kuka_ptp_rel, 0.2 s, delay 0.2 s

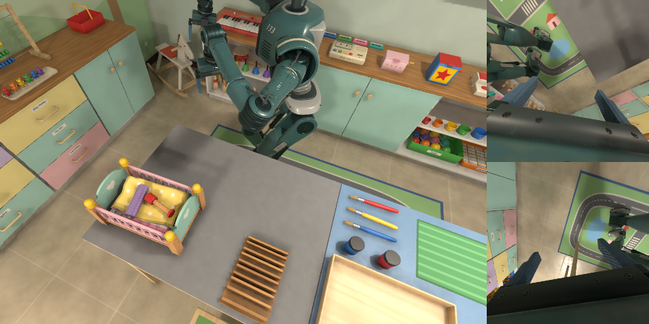R joints 91 55 -78 121 88 -96 -30, 415 -210 199, 18 1 -98, -98 -8 -18, 110. L joints 97 64 -73 129 -72 100 -4, 334 222 240, 3 -9 -100, 95 31 0, 110. Torso joints 362. Base. Camera 271 1020 846, -5 -59 -81, -100 3 4

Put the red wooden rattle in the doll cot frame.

END
